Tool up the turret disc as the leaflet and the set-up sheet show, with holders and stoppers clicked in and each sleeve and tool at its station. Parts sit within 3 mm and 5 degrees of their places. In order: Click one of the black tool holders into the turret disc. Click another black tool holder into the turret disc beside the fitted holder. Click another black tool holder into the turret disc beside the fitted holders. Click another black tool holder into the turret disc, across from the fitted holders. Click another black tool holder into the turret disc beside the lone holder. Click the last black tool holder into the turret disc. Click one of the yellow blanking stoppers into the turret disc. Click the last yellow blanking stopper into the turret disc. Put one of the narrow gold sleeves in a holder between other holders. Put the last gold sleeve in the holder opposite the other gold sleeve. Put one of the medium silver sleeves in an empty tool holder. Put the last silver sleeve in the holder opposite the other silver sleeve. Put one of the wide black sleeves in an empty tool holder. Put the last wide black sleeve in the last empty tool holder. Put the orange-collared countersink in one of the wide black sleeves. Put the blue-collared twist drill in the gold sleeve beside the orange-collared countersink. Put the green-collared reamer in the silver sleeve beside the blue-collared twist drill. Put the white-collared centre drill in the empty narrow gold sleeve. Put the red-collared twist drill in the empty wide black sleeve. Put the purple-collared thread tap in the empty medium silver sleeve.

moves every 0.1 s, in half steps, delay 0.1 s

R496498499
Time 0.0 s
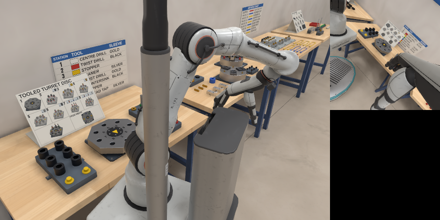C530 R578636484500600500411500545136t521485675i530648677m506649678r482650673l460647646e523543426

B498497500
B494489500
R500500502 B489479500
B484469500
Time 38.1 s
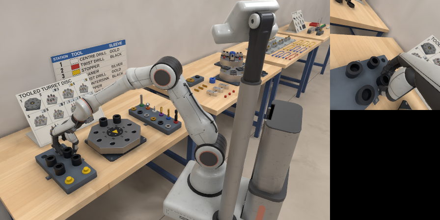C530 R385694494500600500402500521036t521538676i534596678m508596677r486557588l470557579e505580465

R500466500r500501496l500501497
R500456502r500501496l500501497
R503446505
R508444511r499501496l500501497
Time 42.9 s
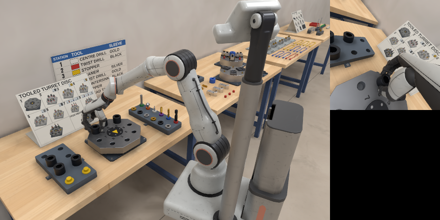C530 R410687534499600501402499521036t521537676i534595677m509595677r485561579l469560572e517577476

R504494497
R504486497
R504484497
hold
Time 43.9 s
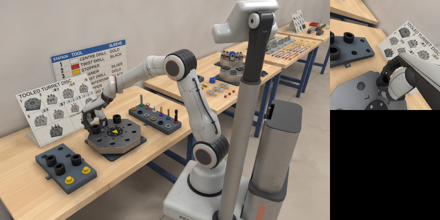C530 R410685533500600500402500521040t520535677i534597678m509598678r485561579l469560572e518576476

R502478498t500498500i500502500m500502500
R493468487t501491500i500508500m500508500r500498505l501497503
R482464471t501493500i500506500m500509499l500498504
R466468452t501496500m500505500r500497509l501497508
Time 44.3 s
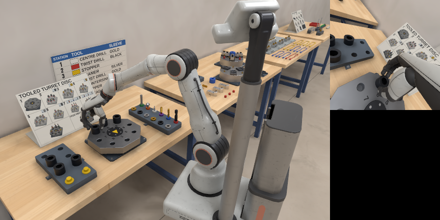C530 R409680531500600500402500521052t521530677i534603678m509603678r485560582l469558574e519575474

R454478434m500499500r500499506l501499505
R445490421r500500505
R439494414t500501500i499500500r500500503l501500502
R439496411r500500503l500500502
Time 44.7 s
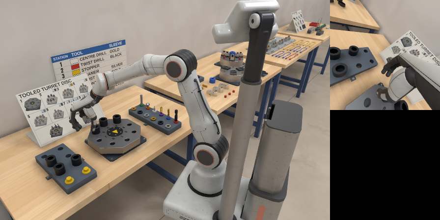C530 R398676516501600500402501521055t521528677i534605678m509604678r486558590l469556580e515575469

R441494410r500500503l500500502
R441494412r500499502l500500502
R439496414r500499502l501500502
R442498416
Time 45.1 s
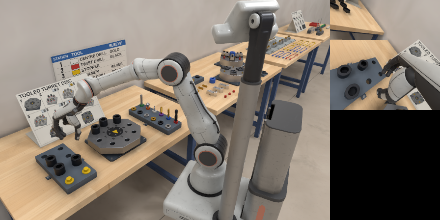C530 R384676497501600500402501521054t521529677i533605678m509604678r486557593l469556583e508578464

R447500421l501499501
R453506432
R465512450
R482516471
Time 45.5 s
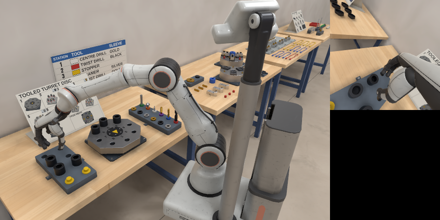C530 R372677481501600500402501521054t521529677i533605678m509604678r486557594l470555584e501582460

R496514489
R500508498
hold
hold
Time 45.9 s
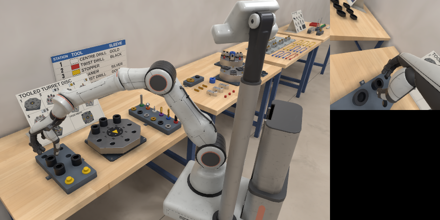C530 R370680478501600500402501521054t521529677i533605678m509604678r486557594l470555584e500582460

hold
hold
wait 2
R505498503
hold
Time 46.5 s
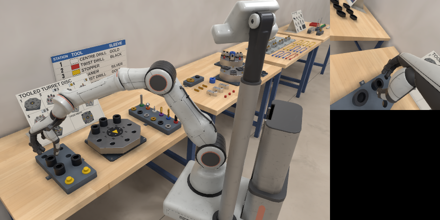C530 R370680478500600500402500521054t521529677i533605678m509604678r486557594l470555584e500582460

hold
hold
R502516502
R502536502
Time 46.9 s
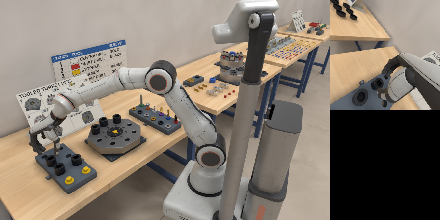C530 R370681478500600500402500521054t521529677i533605678m509604678r486557594l470555584e500582460

R504548501
R504544499
R504538499
R502528500
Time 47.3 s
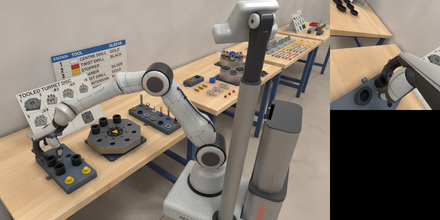C530 R371692478501600500402501521054t521529677i533605678m509604678r486557594l470555584e497585461

R502512502
hold
hold
hold
Rt500502500i500497500m500497500
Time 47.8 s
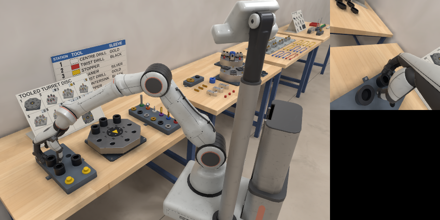C530 R371693478500600500402500521054t521529677i533605678m509604678r486557594l470555584e496585461

Rt500508500i500492500m500492500
Rt500511500i500488500m500488500
Rt500511500i500488500m500489500
Rt500501499i500499499m500499499
Rt502518495i499493497m499494496r500501497l500501498
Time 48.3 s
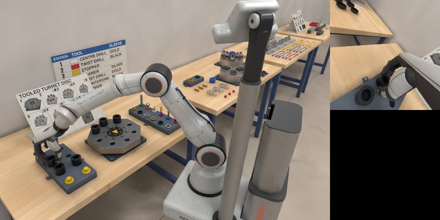C530 R370693478500600500402500521039t521535677i534596679m509595679r486557594l470555584e496585461

Rt503535488i498485495m499486493r500500496l501500496
Rt504541485i497480494m499481492r500500496l501501496
Rr500500496l501501496
R500488502t504541485i497477493m499479492r500500496l501501497
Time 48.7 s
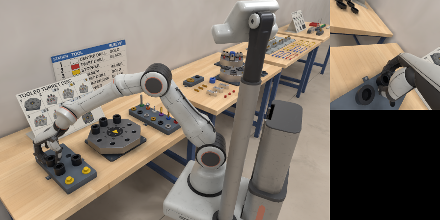C530 R371694478500600500402500521036t521538676i534597678m508596677r486557590l470556580e496585461

R500478502r500501496l501501497
R500464500r500501496l500501497
R502454500r500501496l500501497
R507446503
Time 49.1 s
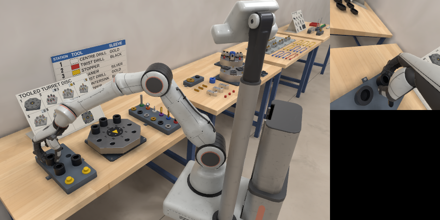C530 R370689478500600500402500521036t521538676i534596678m508595677r486558585l470558576e498584461

R514444509r500501496l500501497
R533452520
R552462532
R570472545r499502499
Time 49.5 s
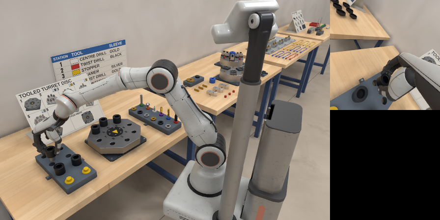C530 R375679481500600500402500521036t521538676i534596678m508595677r486559581l469559573e505579461

R585478554
R591486557
R591486557
R589488557
